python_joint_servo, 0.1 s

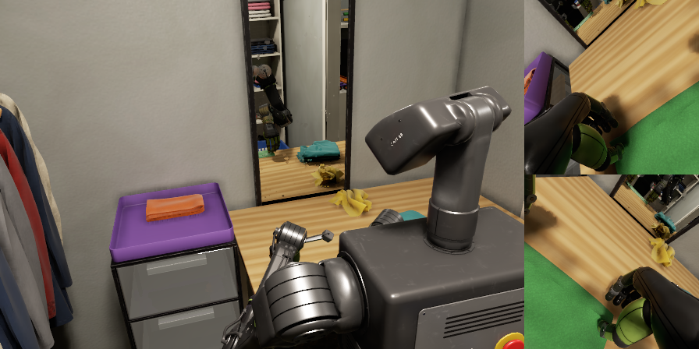R joints 29 16 -34 105 9 -86 33, 521 -105 837, 3 0 -100, 100 6 3, 32, tips 15 23 124, 21 70 126, 4 70 125, -13 71 121, -27 72 109. L joints 31 16 -33 102 10 -85 33, 535 108 839, 3 -1 -100, -100 5 -3, 25, tips 15 -27 124, 21 -66 125, 4 -67 125, -13 -67 121, -27 -69 109. Torso joints 409. Base. Camera -411 350 1580, 90 -17 -40, -21 -98 -6
right.servo_j([0.504, 0.277, -0.588, 1.828, 0.157, -1.505, 0.576])
right.gripper.move(0.032)
right.move_thumb(0.015, 0.023, 0.124)
right.move_index(0.021, 0.070, 0.126)
right.move_middle(0.004, 0.070, 0.125)
right.move_ring(-0.013, 0.071, 0.121)
right.move_little(-0.027, 0.072, 0.109)
left.servo_j([0.539, 0.273, -0.580, 1.776, 0.178, -1.491, 0.570])
left.gripper.move(0.025)
left.move_thumb(0.015, -0.027, 0.124)
left.move_index(0.021, -0.066, 0.125)
left.move_middle(0.004, -0.067, 0.125)
left.move_ring(-0.013, -0.067, 0.121)
left.move_little(-0.027, -0.069, 0.109)
torso.move(0.409)
base.move(0.000, 0.000, 0.000)

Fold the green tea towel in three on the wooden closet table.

right.servo_j([0.455, 0.322, -0.611, 1.935, 0.128, -1.477, 0.602])
right.gripper.move(0.046)
right.move_thumb(0.015, 0.016, 0.125)
right.move_index(0.021, 0.078, 0.126)
right.move_middle(0.004, 0.077, 0.125)
right.move_ring(-0.013, 0.078, 0.122)
right.move_little(-0.027, 0.080, 0.109)
left.servo_j([0.466, 0.316, -0.588, 1.911, 0.139, -1.467, 0.586])
left.gripper.move(0.041)
left.move_thumb(0.015, -0.018, 0.124)
left.move_index(0.021, -0.075, 0.125)
left.move_middle(0.004, -0.076, 0.125)
left.move_ring(-0.013, -0.076, 0.121)
left.move_little(-0.027, -0.078, 0.109)
